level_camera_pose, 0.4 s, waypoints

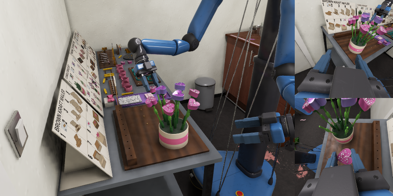R -4 454 932, 32 76 -57, -87 1 -49, 42. L 267 455 577, -86 36 37, 40 0 92, 73. Base. Camera 660, -3 48 88, 100 6 0
R499614483532576443413501451042 L567614394414536537540500592073 B500500500

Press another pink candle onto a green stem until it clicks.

R499600471546568443422500437032
